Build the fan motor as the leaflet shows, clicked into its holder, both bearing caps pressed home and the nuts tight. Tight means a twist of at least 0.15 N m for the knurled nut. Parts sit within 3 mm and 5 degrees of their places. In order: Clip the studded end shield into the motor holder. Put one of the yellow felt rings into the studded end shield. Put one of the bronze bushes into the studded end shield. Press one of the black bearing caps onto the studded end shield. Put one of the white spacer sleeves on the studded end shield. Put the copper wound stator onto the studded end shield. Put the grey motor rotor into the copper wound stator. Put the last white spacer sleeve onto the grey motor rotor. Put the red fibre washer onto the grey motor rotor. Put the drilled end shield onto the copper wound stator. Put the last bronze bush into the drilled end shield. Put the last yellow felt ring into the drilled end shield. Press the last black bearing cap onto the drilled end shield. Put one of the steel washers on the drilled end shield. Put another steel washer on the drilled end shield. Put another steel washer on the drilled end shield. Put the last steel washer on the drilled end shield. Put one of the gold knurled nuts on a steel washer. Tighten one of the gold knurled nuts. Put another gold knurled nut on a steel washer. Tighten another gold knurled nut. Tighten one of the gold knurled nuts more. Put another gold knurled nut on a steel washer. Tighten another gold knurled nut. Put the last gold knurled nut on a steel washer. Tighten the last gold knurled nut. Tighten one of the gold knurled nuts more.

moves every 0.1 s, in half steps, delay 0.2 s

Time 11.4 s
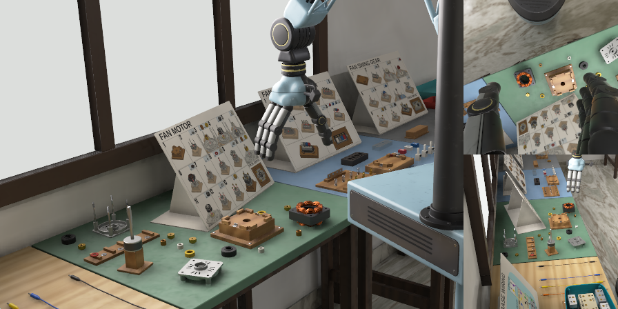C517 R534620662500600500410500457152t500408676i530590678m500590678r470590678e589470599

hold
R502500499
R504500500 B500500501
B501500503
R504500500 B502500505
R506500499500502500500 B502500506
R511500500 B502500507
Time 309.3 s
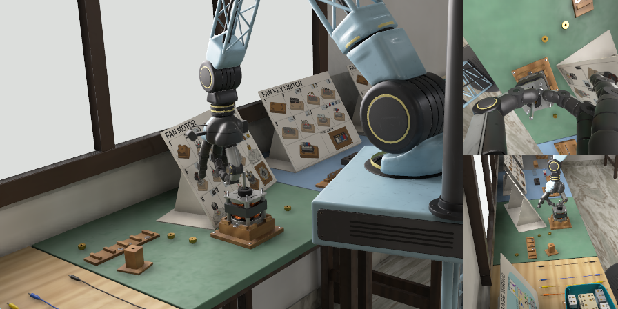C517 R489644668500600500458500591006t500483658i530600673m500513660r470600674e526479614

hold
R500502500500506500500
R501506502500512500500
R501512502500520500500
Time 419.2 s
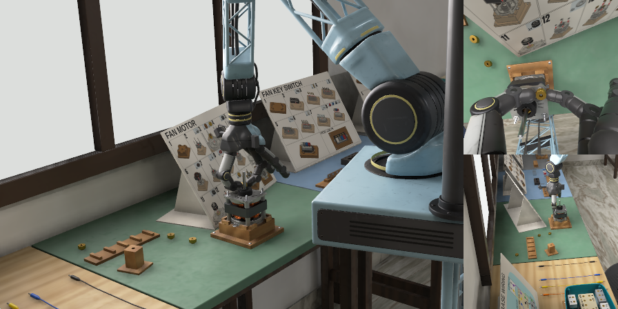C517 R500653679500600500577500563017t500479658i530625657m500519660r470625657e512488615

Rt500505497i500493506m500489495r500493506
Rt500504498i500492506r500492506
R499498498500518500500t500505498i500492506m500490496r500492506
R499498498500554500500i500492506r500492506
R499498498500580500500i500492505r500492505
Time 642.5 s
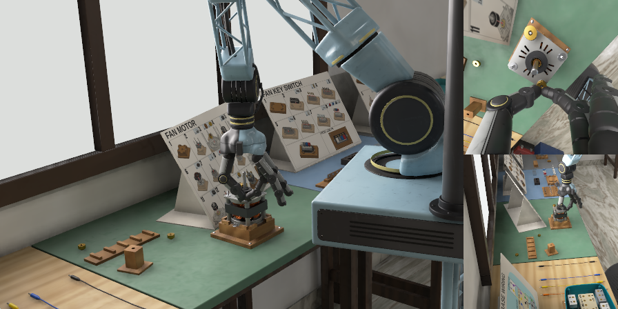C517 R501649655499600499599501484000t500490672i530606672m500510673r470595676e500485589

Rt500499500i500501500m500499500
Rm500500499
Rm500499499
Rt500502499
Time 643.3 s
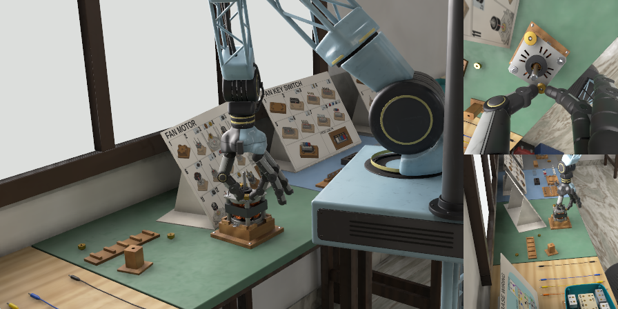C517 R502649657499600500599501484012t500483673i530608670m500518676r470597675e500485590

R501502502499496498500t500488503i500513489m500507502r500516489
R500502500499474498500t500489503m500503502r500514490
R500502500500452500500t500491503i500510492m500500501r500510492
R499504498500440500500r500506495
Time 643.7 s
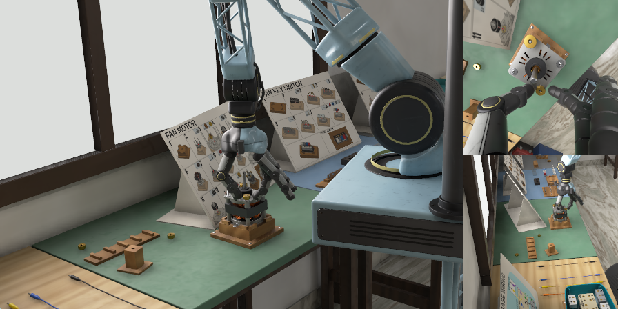C517 R502649657500600500600500492030t500473675i530616665m500526678r470619662e501485591

R500500500500442500500t500502500i500508493
R500498500500464500500t500505500i500504496
Rt500505499
Ri500502498m500498499
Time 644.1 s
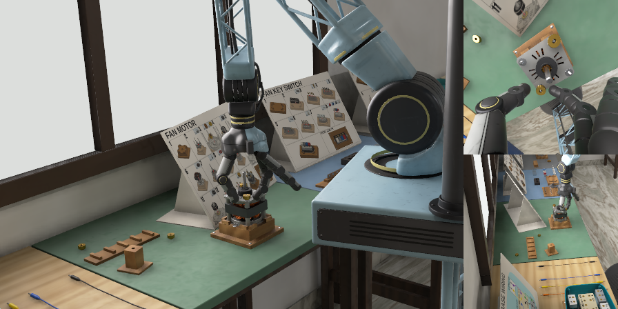C517 R502649657500600500596500530034t500470677i530623658m500527679r470625657e505483594

R499500503i500503497
hold
Ri500504496m500497499
hold
hold
Rm500497499
R498500505
Rm500496499
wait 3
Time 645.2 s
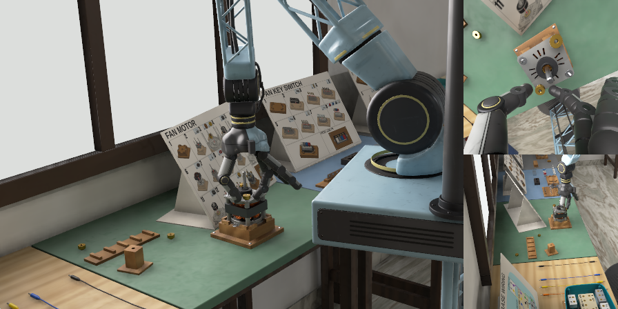C517 R502649657500600499595500530030t500472676i530621660m500525678r470625657e505483595

hold
Rm500498500
Rm500499500
hold
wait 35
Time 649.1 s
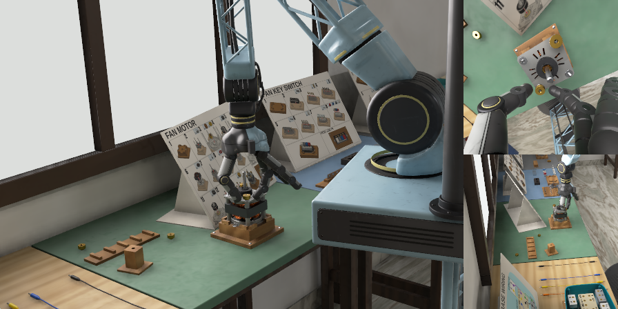C517 R502649657500600499595500530030t500472676i530621660m500526678r470625657e505483595

hold
R499500503502502499500
R500500500502506499500
R499496498501506502500m500499500
R499494498
R501494502500494500500
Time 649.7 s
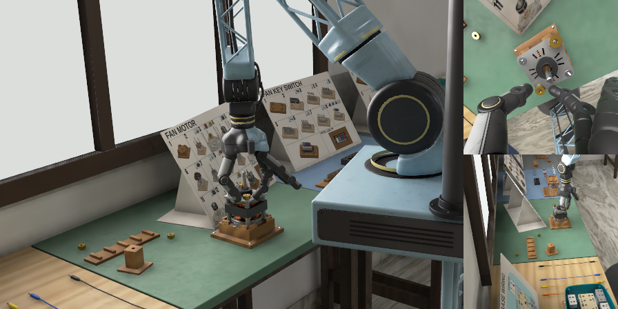C517 R502649657500600500596500527030t500472676i530621660m500526678r470625657e505483594

R499498503500488500500
R499500503500486500500
R501502502500488500500
R500502500500492500500
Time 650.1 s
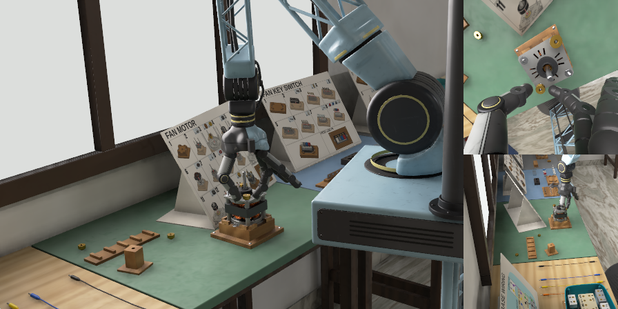C517 R502648657500600500595500532030t500472676i530621660m500525678r470625657e506482594

R497500499
hold
hold
hold
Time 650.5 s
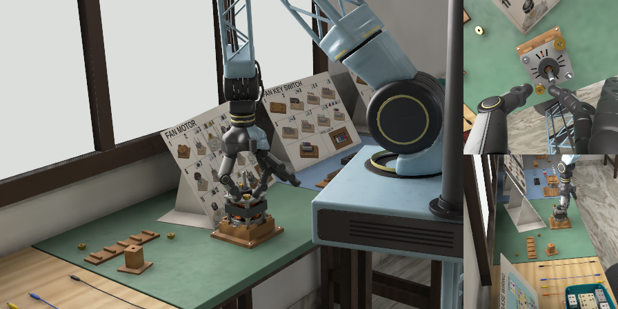C517 R502648657500600500593500537029t500472676i530621660m500525678r470625657e507482594

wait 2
Rt500503500i500504497m500496500
Rt500505500m500495500
Rt500505500m500495500
Rt500505500m500495500
Rt500505500m500495500
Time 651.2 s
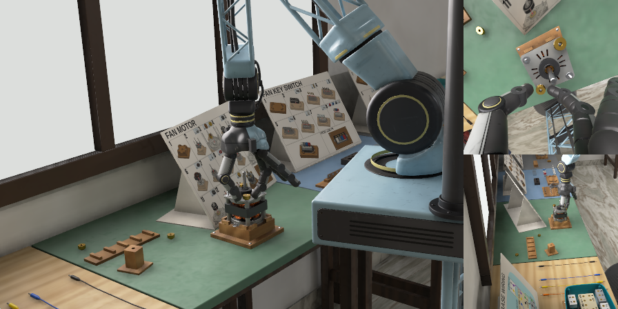C517 R502648657500600500593500537023t500475676i530624658m500521678r470625657e507482594

Rt500505500m500499500
Rt500504498i500499501m500493497r500499501
Rt500512495i500495505m500479491r500495504
Rt500520491i500493506m500467484r500493506
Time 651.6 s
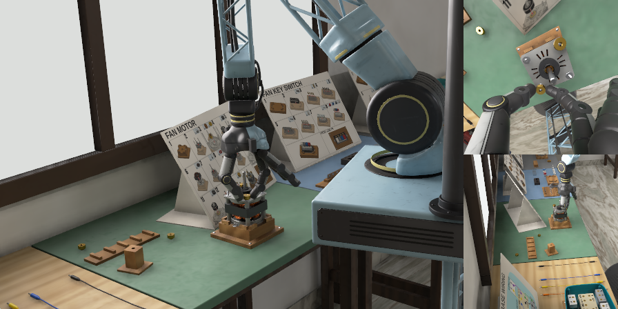C517 R502648657500600500593500537016t500479676i530625657m500519678r470625657e507482594

Rt500522490i500492507m500465482r500492506
R500500500i500491507m500465482r500492506
Ri500493505r500492506
R500500500500520500500r500492505
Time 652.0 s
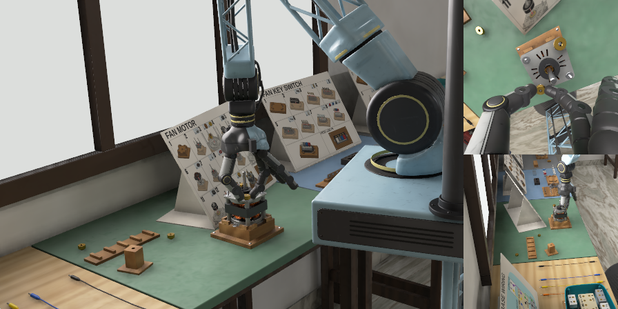C517 R502649657500600500593500537013t500481675i530615665m500517677r470616664e507482595

R500500500500558500500i500496503m500466482r500492505e471516476
R500500500500584500500i500495503r500492505
R500500500500592500500i500497502r500492505
R500500500500572500500r500492505
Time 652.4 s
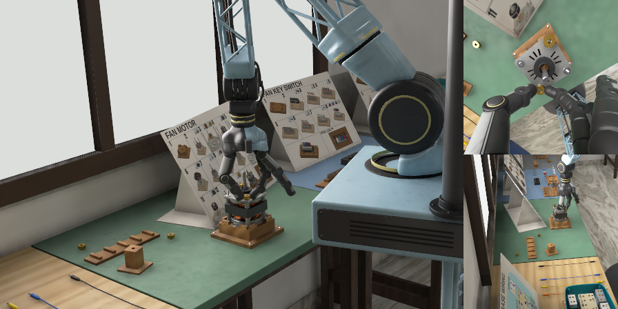C517 R502649657500600500600500501013t500481675i530608670m500517677r470606671e502485591

R498500501500534500500i500498501r500494503
R498500501500508500500
hold
Ri500498501m500468483r500497501
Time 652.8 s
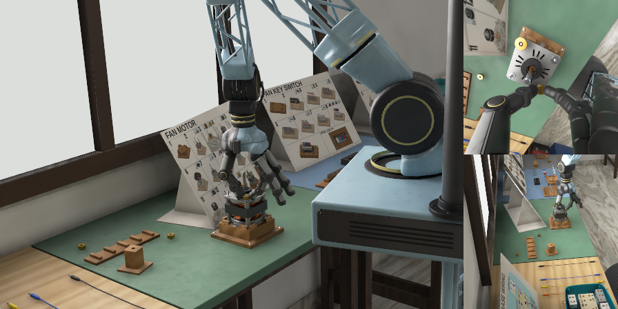C517 R502649657499600500595501468009t500483674i530605672m500515677r470597675e498487588

Rt500510496i500499500m500483493r500499500
Rt500499500i500501500m500499500r500501500
Rm500501500
R500500500t500499500
Rt500499500m500499499
Rt500499500i500501499m500500499
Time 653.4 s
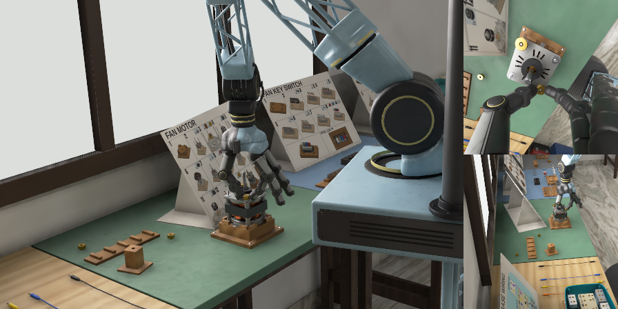C517 R502648657499600500595500468013t500481675i530606672m500517678r470598675e498487587

Rt500495500i500503498m500504500r500502499
Rt500492500i500504497m500507500r500514492
Rt500493501i500515489m500507501r500516490
Rt500496501i500514490m500504501r500515490
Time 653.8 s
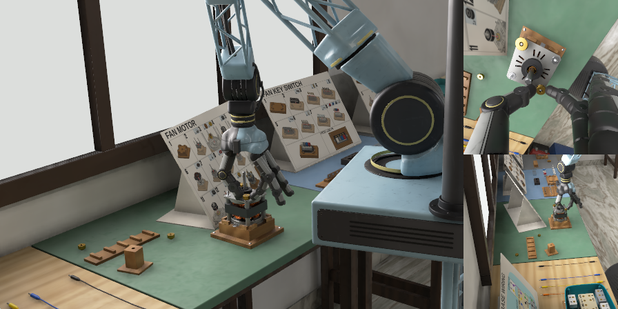C517 R502648657499600500595500468021t500477675i530605672m500521677r470602673e498487588

R500500500500480500500r500513490
R500500500500442500500r500511491
R500500500500416500500i500505496
R500500500500408500500i500505495r500504496
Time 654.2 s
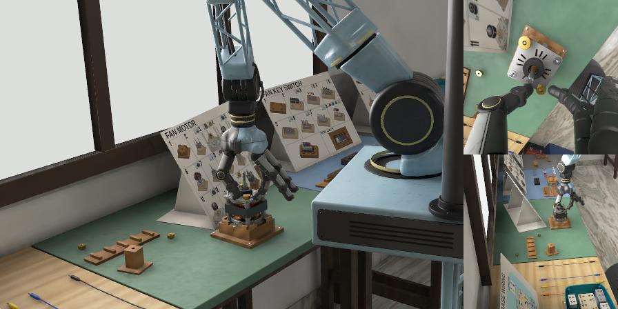C517 R502648657500600500599500488028t500473675i530618663m500525678r470620661e500486589

R500500500500428500500i500505495r500502498
R501498502500466500500i500505496
R498500505i500505496
Rm500498499r500501500
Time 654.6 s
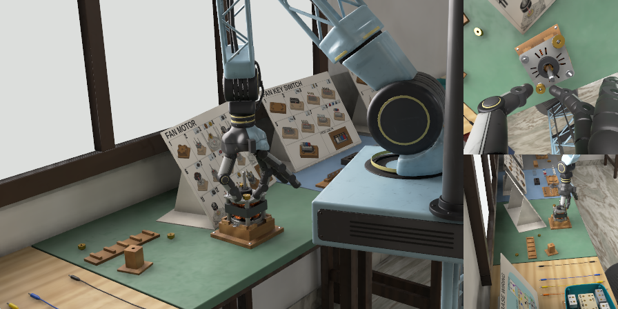C517 R502649657500600499593500537030t500473676i530619662m500526679r470624657e506482594

Ri500504497
Rm500497499
hold
hold
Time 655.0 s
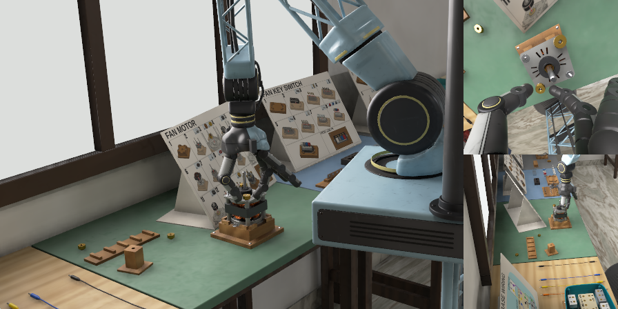C517 R502649657500600499593500537030t500473676i530624658m500526678r470625657e506483594

hold
R497498503m500496499
R498498501
R498496501
R499496503
R497496503m500495498
R498498505m500498499
R499500503m500501500
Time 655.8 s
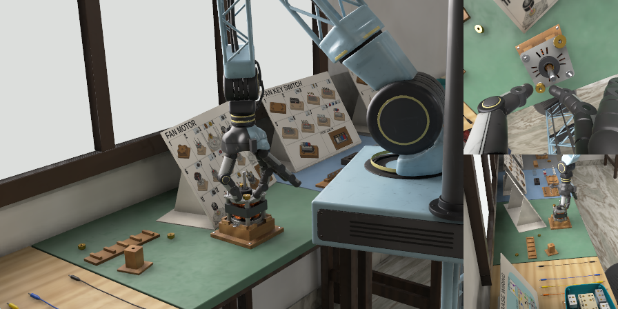C517 R502648657500600499593500537027t500473676i530624658m500523677r470625657e506482594

Rm500502501
Rm500502501
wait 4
R500502500t500503500m500497500
R500504500t500504500m500495500
Rt500504500
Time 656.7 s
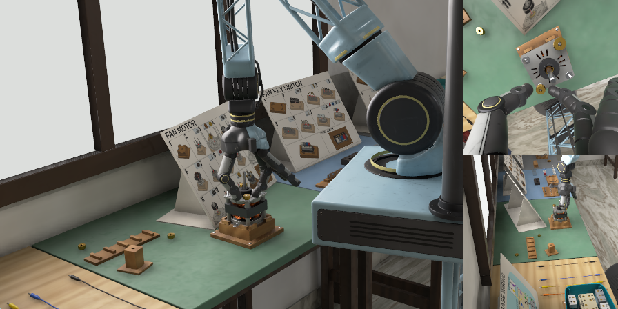C517 R502648657500600500593500536028t500473676i530624658m500524678r470625657e506482594

Rt500504500m500495500
Rt500504500m500495500
R500500500500506500500t500504500
R500500500500542500500t500504500m500495500
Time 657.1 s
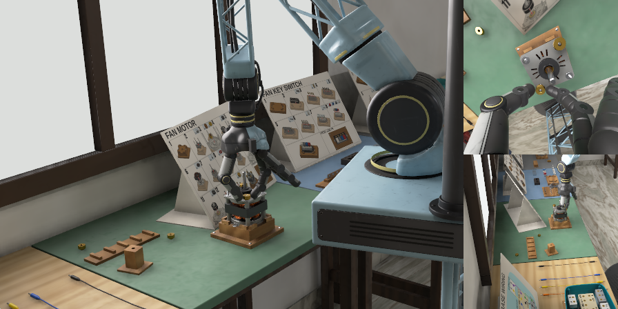C517 R502648657500600500593500536018t500478676i530624658m500519678r470625657e506482594

R500502500500580500500t500499500m500499500
R500502500500596500500t500507497i500499500m500488495r500498502
R500502500500596500500t500516493i500496503m500475488r500495505
R500502500500568500500t500518493i500494505m500473487r500492507
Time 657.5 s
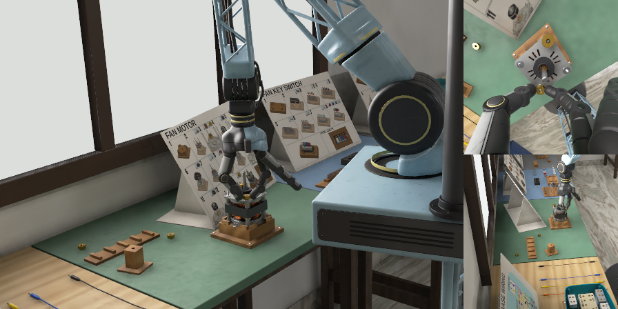C517 R502648657500600500600500498015t500479676i530624658m500517678r470625657e501485590

R498500501500530500500i500495504m500475488r500492507e480512485
R500500500t500515493i500497502m500474487r500493506e490506492
Rt500516493i500498502m500473486r500494504e497502497
Ri500499501m500472486r500495503
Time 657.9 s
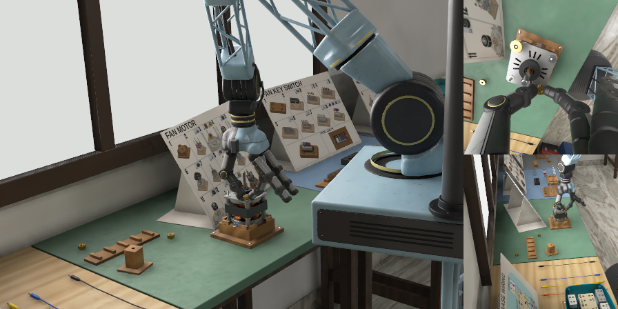C517 R502648657499600500591500458007t500483674i530613667m500514677r470616664e496488586

Rt500517493m500471485r500498501
Rt500516493i500499501m500473486r500503498
Rt500507497m500487495r500503498
Rt500499500i500501500m500500501
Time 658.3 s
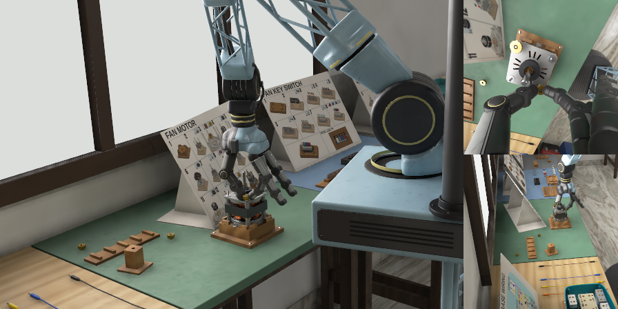C517 R502648657499600500591500459007t500484674i530611669m500514677r470606672e496488586

Rm500501500
Rt500499500
Rm500500499
Rt500498500m500501500
Rt500494500i500504497m500506500r500506496
Rt500491501i500507495m500509500r500508495
Rt500493501i500505496r500513490
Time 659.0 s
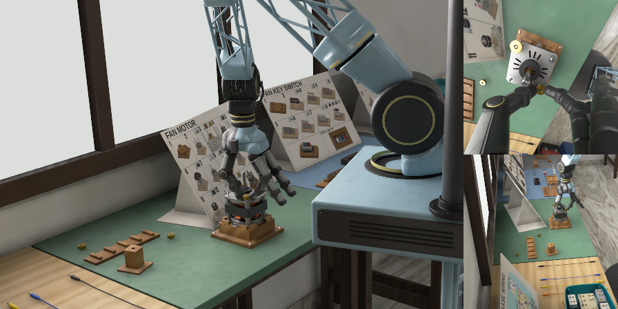C517 R502648657500600500591500459015t500479675i530610669m500518677r470607671e496488586

Rt500496501i500511491m500504501r500508494
Ri500510491
R500498500i500509493r500505496
R500498500500472500500r500505496
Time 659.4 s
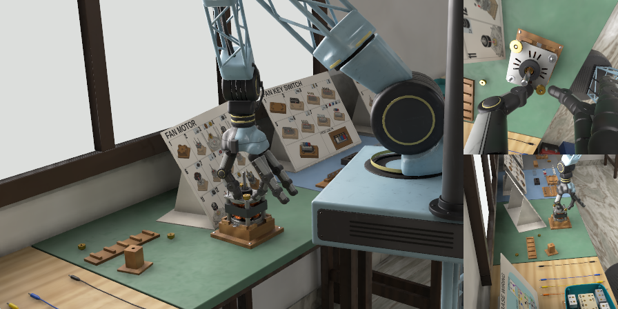C517 R502648657500600500591500459028t500473675i530618663m500525678r470615665e496488586

R500498500500432500500i500502498r500505496
R500500500500408500500r500505496
R500500500500400500500r500505496
R500498500500418500500
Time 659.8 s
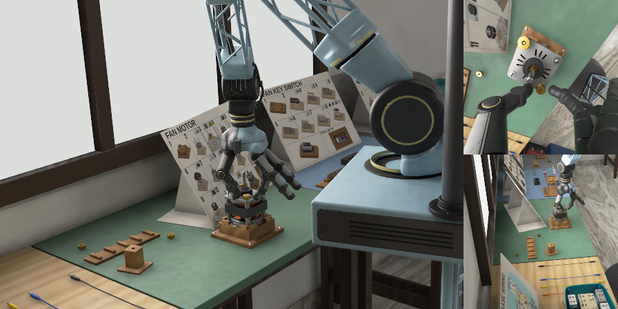C517 R502648657500600500600500490029t500473676i530624658m500525678r470621661e501485590

R500498500500458500500
Rr500502498
hold
hold
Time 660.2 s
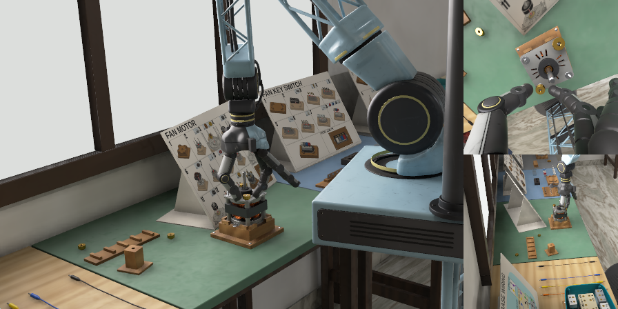C517 R502648657500600500593500537029t500473676i530624657m500525678r470623659e506483593

hold
hold
Rr500503497
hold
hold
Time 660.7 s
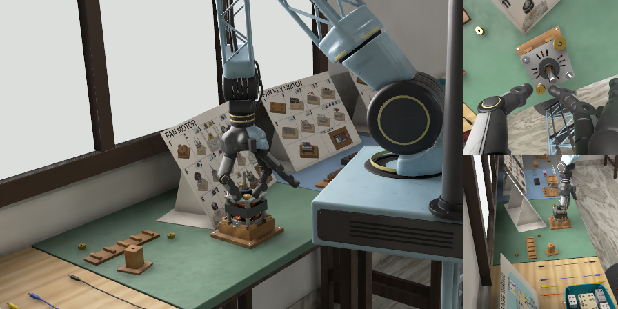C517 R502648657500600500593500536029t500473676i530624657m500525678r470622659e506483593

Rt500503500m500497500r500502498
R500502500t500504500m500495500
Rt500505500m500495500
Rt500504500m500495500
Rt500504500m500495500
R500502500500506500500t500504500m500495500
R500502500500536500500t500501500m500499500
